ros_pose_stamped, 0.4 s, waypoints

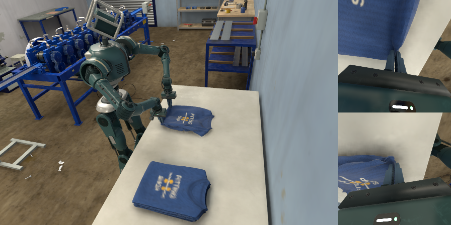R 369 -44 844, 6 27 -96, -100 1 -6, 5. L 379 158 841, 7 -8 -99, -100 1 -7, 4. Base. Camera 825 -1235 1817, -26 77 -58, 96 27 -7
right_pose: {position: {x: 0.3690, y: -0.0441, z: 0.8436}, orientation: {x: -0.701, y: 0.699, z: 0.074, w: 0.120}}
right_gripper: {position: 0.0046}
left_pose: {position: {x: 0.3789, y: 0.1581, z: 0.8412}, orientation: {x: 0.702, y: -0.710, z: 0.055, w: 0.004}}
left_gripper: {position: 0.0045}
base: {forward: 0.0000, left: 0.0000, turn_left: 0.000}

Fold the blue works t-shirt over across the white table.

right_pose: {position: {x: 0.3953, y: -0.0616, z: 0.8434}, orientation: {x: -0.700, y: 0.700, z: 0.078, w: 0.117}}
right_gripper: {position: 0.0000}
left_pose: {position: {x: 0.4057, y: 0.1404, z: 0.8412}, orientation: {x: 0.702, y: -0.710, z: 0.056, w: 0.005}}
left_gripper: {position: 0.0000}
base: {forward: -0.0250, left: 0.0170, turn_left: 0.002}
